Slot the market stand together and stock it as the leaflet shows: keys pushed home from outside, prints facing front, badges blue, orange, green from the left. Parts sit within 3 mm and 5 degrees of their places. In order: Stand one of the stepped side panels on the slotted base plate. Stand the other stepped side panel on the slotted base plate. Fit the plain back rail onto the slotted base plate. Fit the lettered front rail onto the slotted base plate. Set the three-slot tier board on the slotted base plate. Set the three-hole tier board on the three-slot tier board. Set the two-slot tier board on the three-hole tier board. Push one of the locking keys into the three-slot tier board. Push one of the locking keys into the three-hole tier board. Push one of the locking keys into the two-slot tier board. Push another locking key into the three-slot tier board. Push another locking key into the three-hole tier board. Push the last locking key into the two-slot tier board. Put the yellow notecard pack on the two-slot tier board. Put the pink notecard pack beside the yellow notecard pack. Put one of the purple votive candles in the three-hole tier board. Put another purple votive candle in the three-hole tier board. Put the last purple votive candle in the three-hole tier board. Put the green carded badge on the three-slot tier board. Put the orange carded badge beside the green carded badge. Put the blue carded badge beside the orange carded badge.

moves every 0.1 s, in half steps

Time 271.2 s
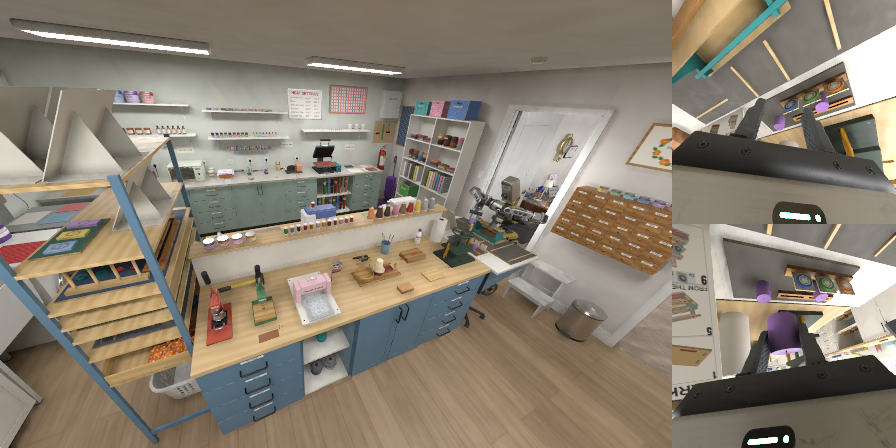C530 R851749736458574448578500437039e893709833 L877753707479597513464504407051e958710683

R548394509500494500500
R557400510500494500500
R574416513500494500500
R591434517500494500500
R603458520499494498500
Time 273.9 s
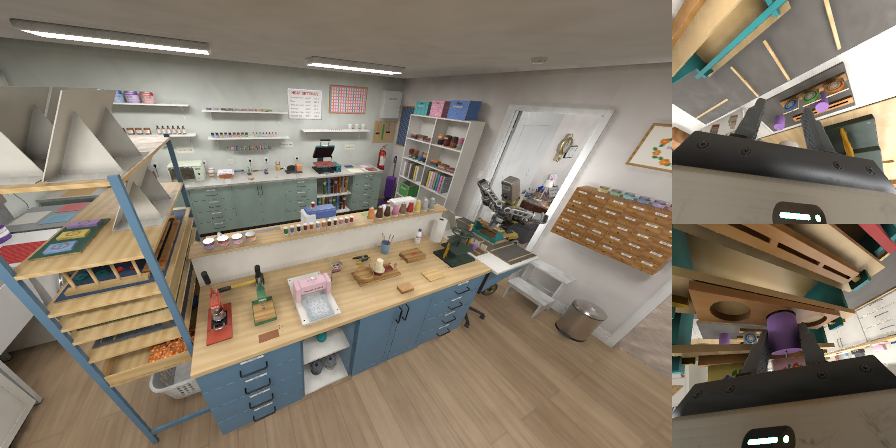C530 R914766747468574441588500453038e910688837 L877753707479597513464504407051e958710683

R500510500e504498494
hold
hold
hold
R500502500
R500504500502502499500
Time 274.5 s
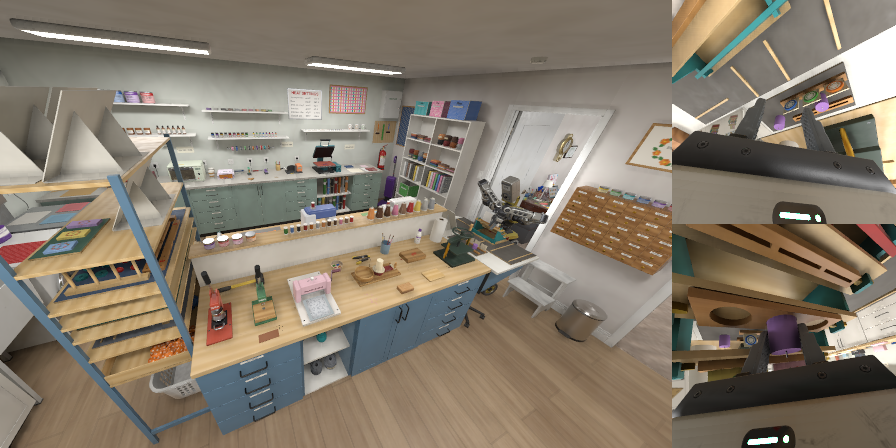C530 R914767747468574441588500453038e910688837 L877753707479597513464504407051e958710683

R500504500
R500502500500500500510
R500502500500500500508
R500500500500500500500
hold
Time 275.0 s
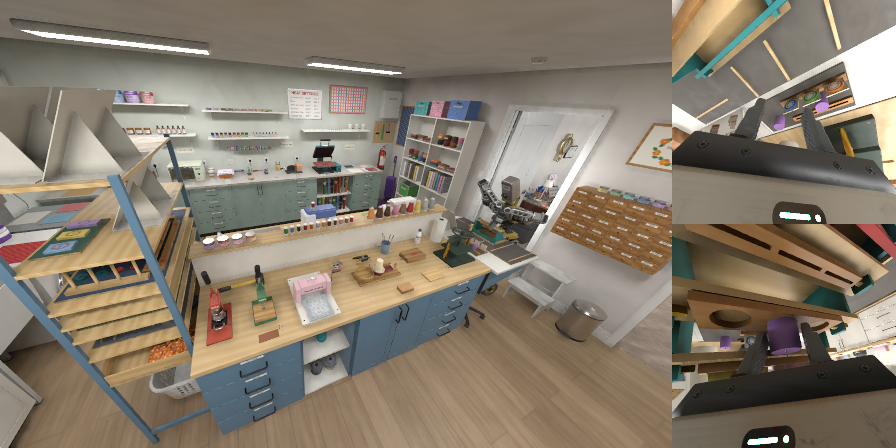C530 R914768747468575442588501452046e910688836 L877753707479597513464504407051e958710683

R502498504 L497502497500498500500
R509480516 L478516486499484498500
R514462531 L455534472498470496500
R501454552504496498500 L433548457498456495500e442500528
R483458565507494497500 L418554449497446493500e423508538
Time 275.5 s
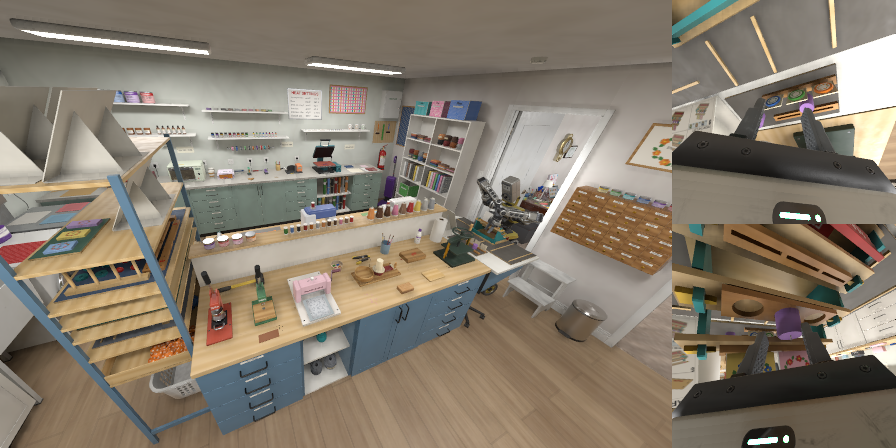C530 R915760756469576442589501454046e911685845 L866760700480598506489504401051e951711686

R460466572510492498500 L410552446497444493500e414530543
R442478576513490499477 L413550447497444493500e406546550
R429484577516488497500 L430560455497446493500e416548552
R422488576515486495500 L448572466496450495500
R415492570515486495500 L469568479497466497500
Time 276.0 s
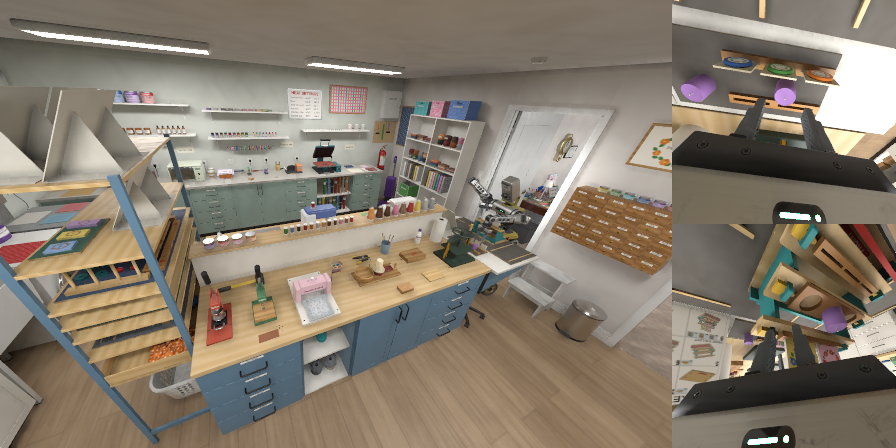C530 R898755776478583449593503464023e905695873 L848777688487599495537500407051e928722699

R409496566518488496500 L484556489497484499500
R406498559517488499500 L496534495
R402500554516486497500
R398506547516486497500
R396510542516488497500
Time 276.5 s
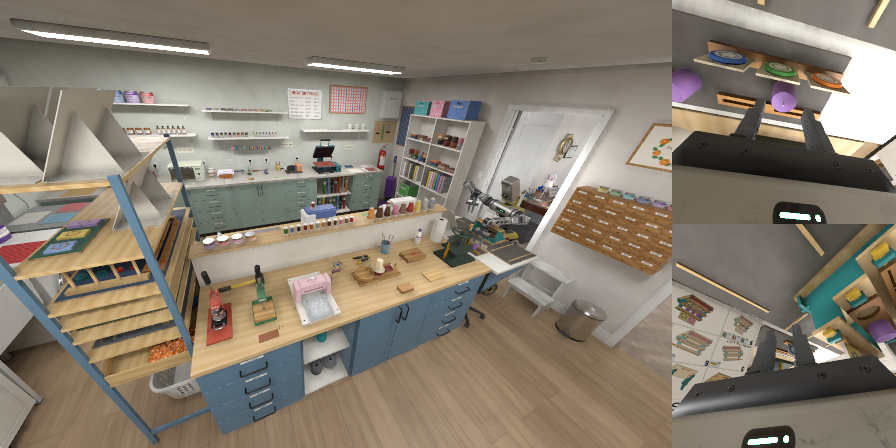C530 R871755791486591460597504476023e899708883 L847783688487599494540500409051e925726700

R394514532517488499500e477516473
R394518523517486499500e472514458
R397520515514488498500e470516448
R405520512514490498500
R423518508513492499500
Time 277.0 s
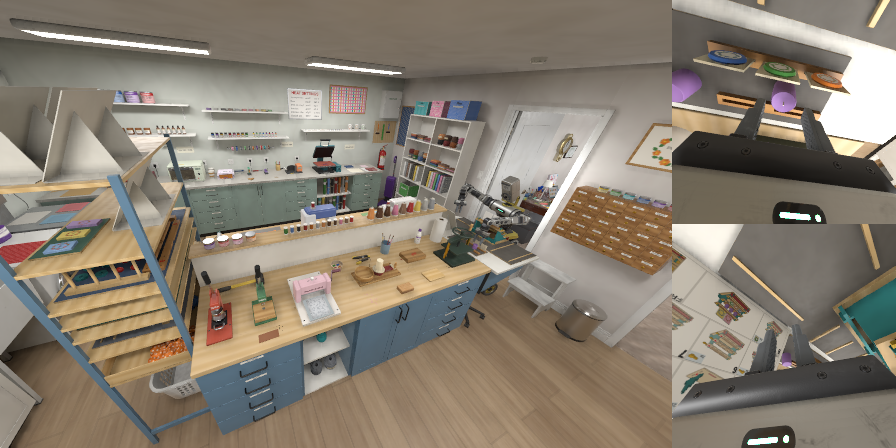C530 R844760797494596472599503488023e891713872 L847783688487599494540500409051e926726700

R444512503509494500500
R470506500 L500500500
R491502500502498504500
hold
hold
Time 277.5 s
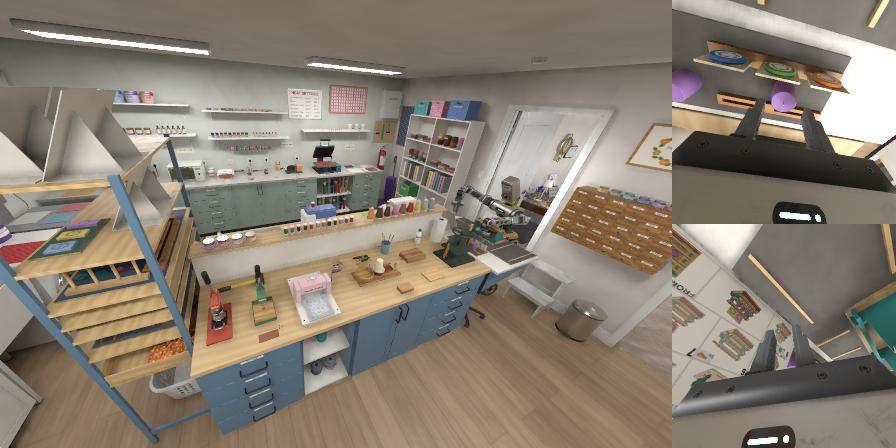C530 R839761798493596474599504490023e889715866 L847783688487599494540500409051e925726700

L498516501
L498532501502500499500
R497500499 L497540499
L495538498
L495534498
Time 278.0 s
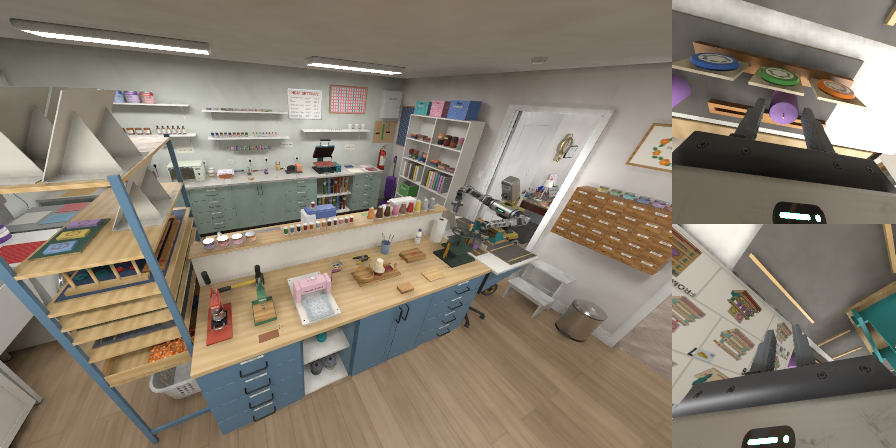C530 R838761797493596474599504490023e889715866 L846791687487599495540500408051e924730700

L497528499
L497518499
hold
L500502500
hold
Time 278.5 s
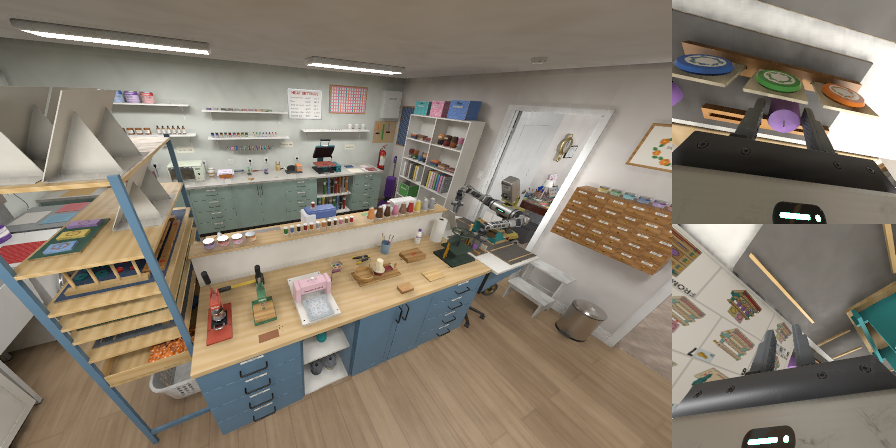C530 R838761797493596474599504490023e889715866 L845795687487599495540500408051e923732701

L500500500500500500460
L500500500499500498460
L500500500499500498460
L500500500500500500500
L500492500
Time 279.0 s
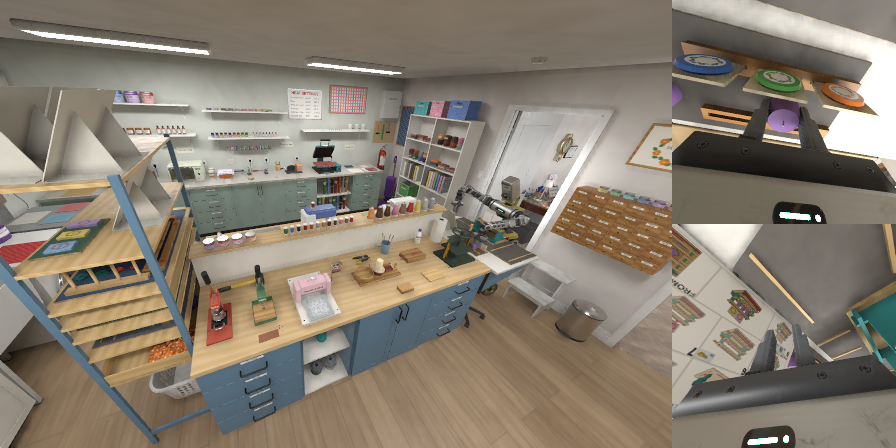C530 R838761797493596475599504490023e889715866 L845795687488599494540500408038e923732701

L500474500
L500464500
L500466500
L500476500
hold
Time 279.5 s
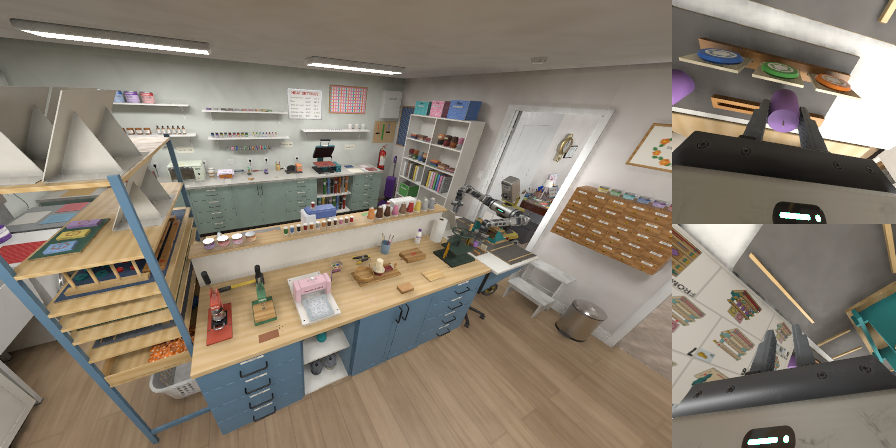C530 R838761797493596475599504490023e889715866 L845787687488599494540500408038e924729702

hold
hold
L503472492500496500500
L511442484500492500500
L525414482500488500500
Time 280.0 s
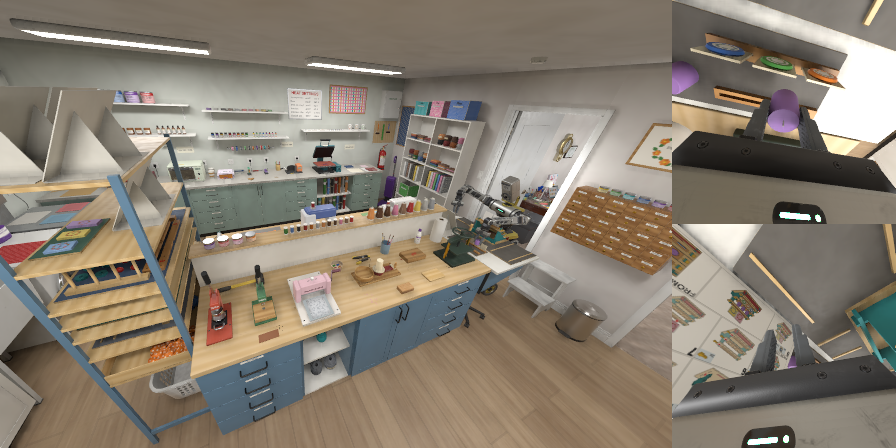C530 R838761797493596474599504490023e889715866 L847779685488599494544500410038e924727702

L541406484500484500500
L563412498500482500500
L584428513502482499500
L600448528502482499500
L606464536502484499500
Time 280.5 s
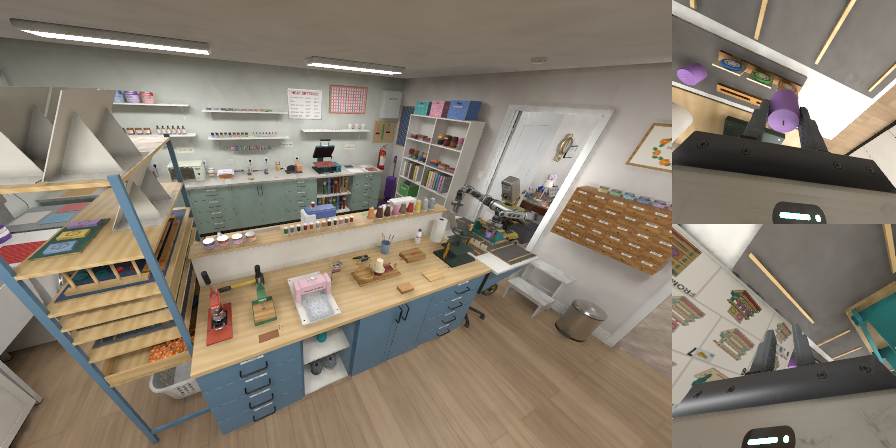C530 R838761797493596474599504490023e889715866 L868760688488599492558501419038e944712690

L608474542501484497500
L609478544501484497500
L608478542501484497500
L610476541501484497500
L611476543501486497500
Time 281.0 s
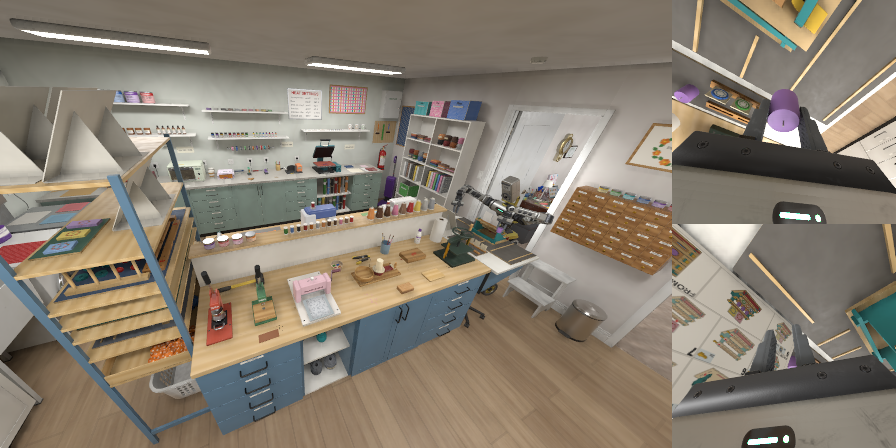C530 R838761797493596474599504490023e889715866 L898753699489599490570500428038e968710680

L609478544502486499500e564526476
L608476542502484499500
L606478543501484497500
L599486557501482497500
L582498571501480497500e514504498
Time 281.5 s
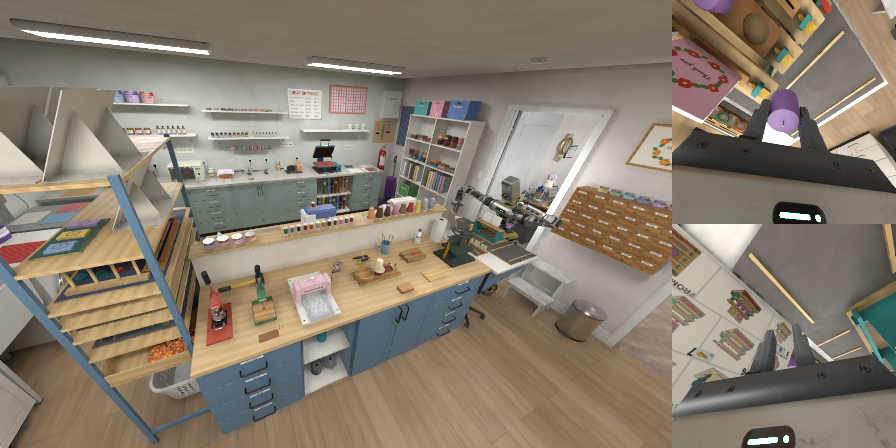C530 R838761797493596474599504490023e889715866 L926748712490599489580501440038e984716675

L535522583501480497500e479476512
R500500500 L488544591501482497500
L462552587501484497500
L460552572502486499500
L474550544
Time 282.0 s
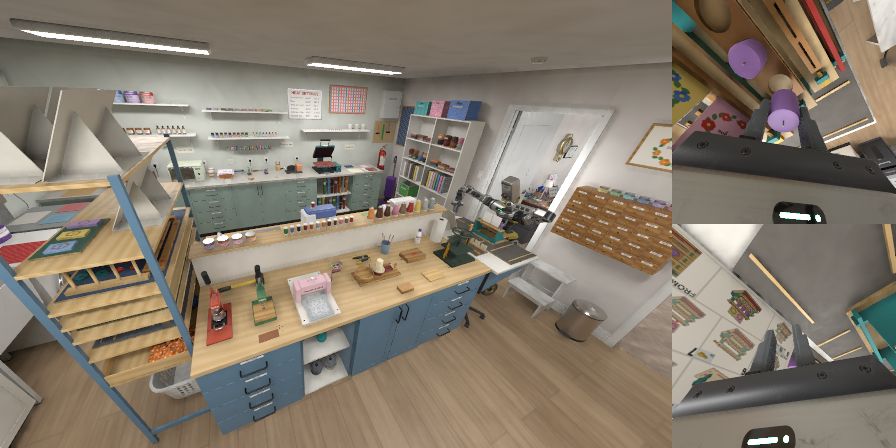C530 R838761797493596475599504490023e889715866 L922759733493599487588500453038e971705682

L488544518
L496528506
hold
L500500500
hold
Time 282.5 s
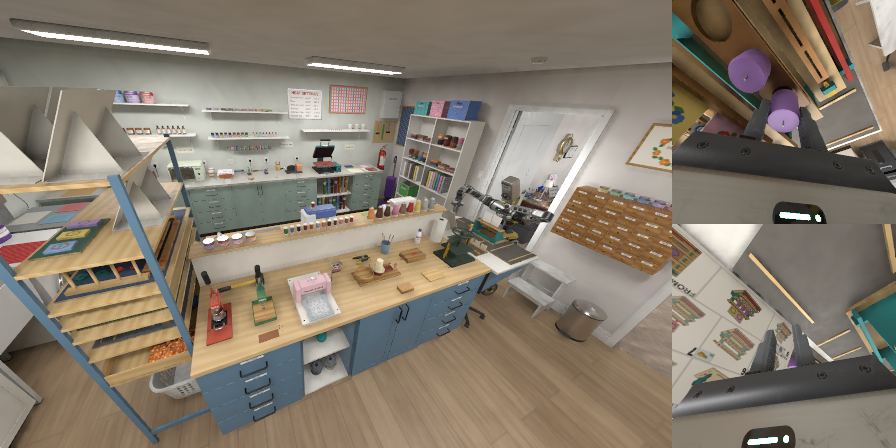C530 R838761797493596474599504490023e889715866 L921764734493599488588501453038e967706682

hold
L498504501
L497508499
L499510498
L500510500
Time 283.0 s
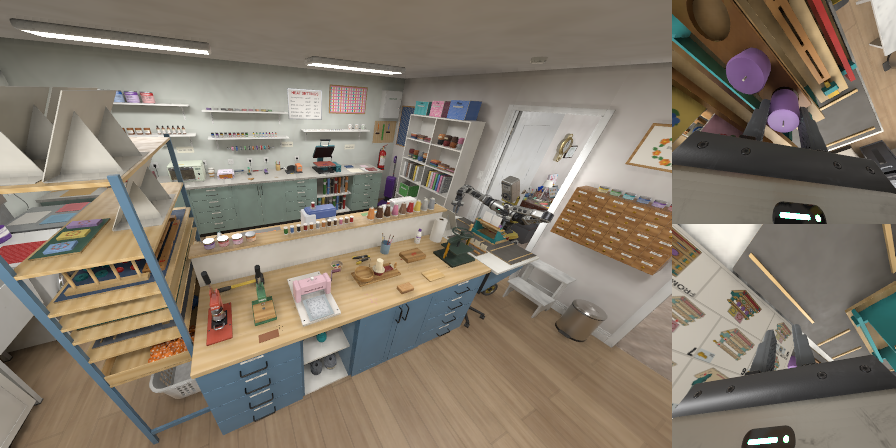C530 R838761797493596474599504490023e889715866 L921765734493599488588500453038e967706682

L500510500e501496502
L500508500
hold
L500502500
hold
hold
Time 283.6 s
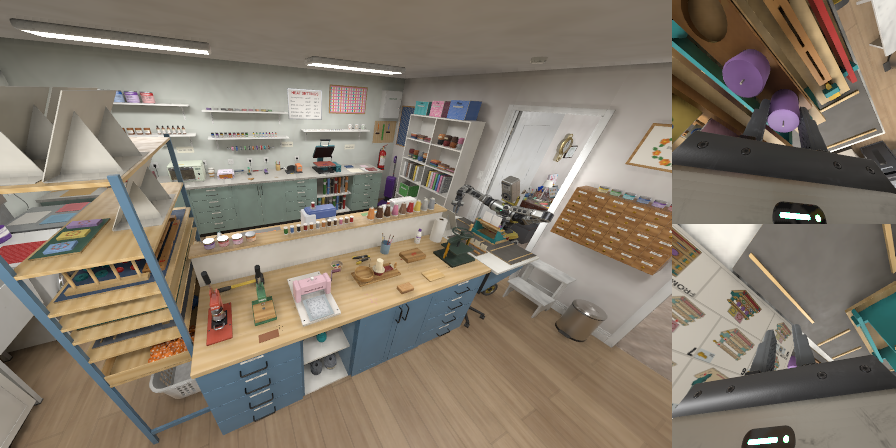C530 R838761797493596475599504490023e889715866 L921767734493599488588500453038e967706682

L500502500
L500504500
L500504500
L500502500500500500510
L500502500500500500509
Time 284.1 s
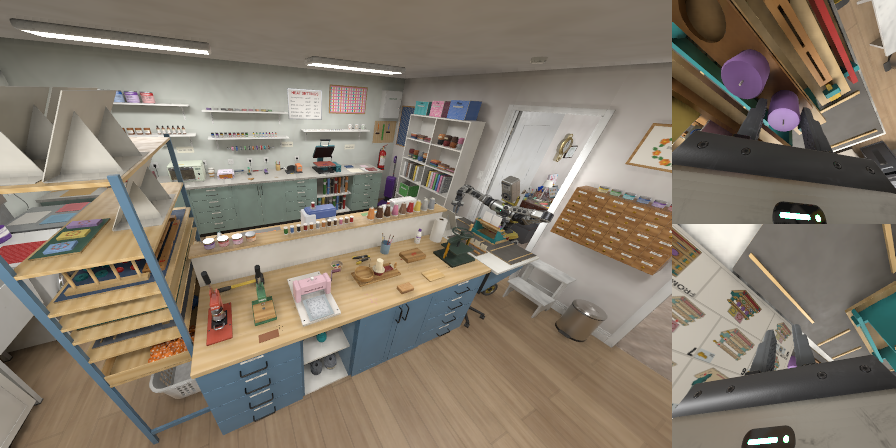C530 R838761797493596474599504490023e889715866 L921768734493599488588500452048e967706682

hold
hold
L501494502
L503472503
L505446502
L509434485499508503500
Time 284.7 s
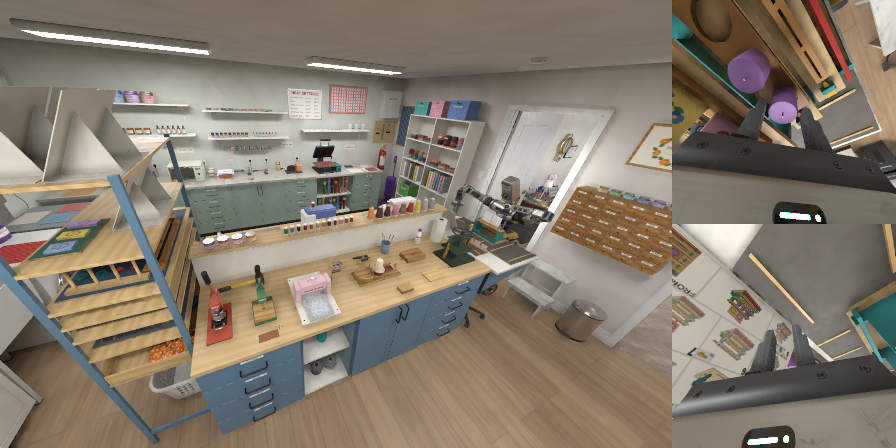C530 R838761797493596474599504490023e889715866 L921762734493599488588501452047e968705683

L512430462499520507504
L515436434499532512500
L511444412498542516500
L486462410497550519500
L455478419496554519500
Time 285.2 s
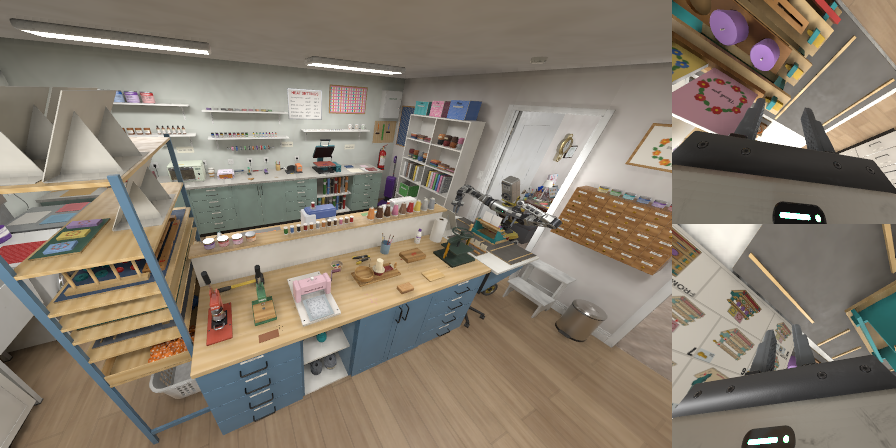C530 R839761797493596474599504490023e889715866 L923746717477597493567510427051e984719674

L422502438496554519500e510536489
L397520456496550519500e489514496
L387530467496548519500e473504499
L385534472497546519500
L384534475497546519500
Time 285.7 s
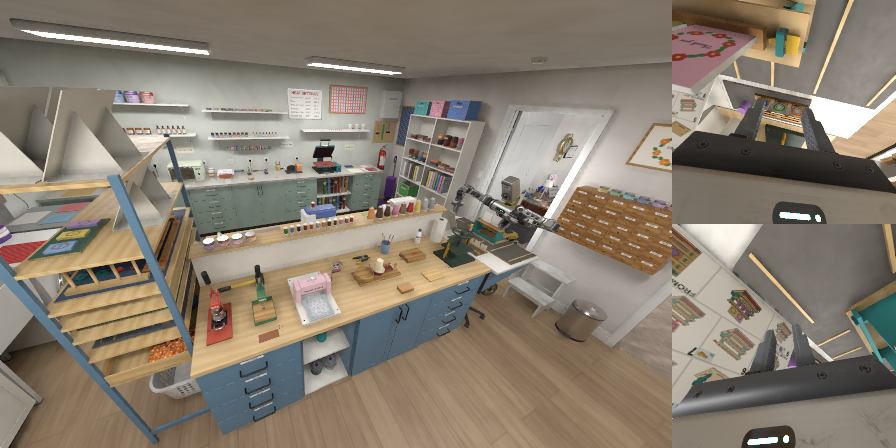C530 R838761797493596474599505490023e889715866 L897751704460592505524516404051e981723673

L385534477497544519500
L386536480497544519500
L386538485496546519500e433498512
L387542497496548519500e424504516
L389548512498548521500e417516519
